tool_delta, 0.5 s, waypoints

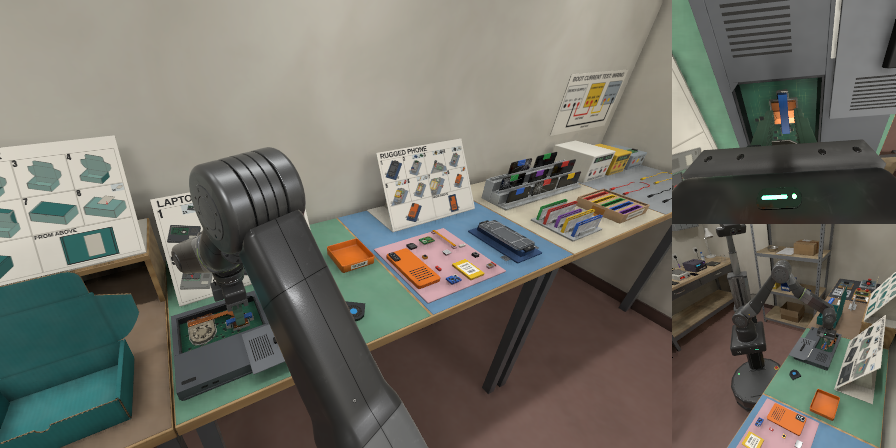R -246 621 574, 0 100 0, 45 0 -90, 28. Base. Camera 659, 0 52 85, 100 0 0

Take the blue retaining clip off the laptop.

R500500499500500500472 B500500500
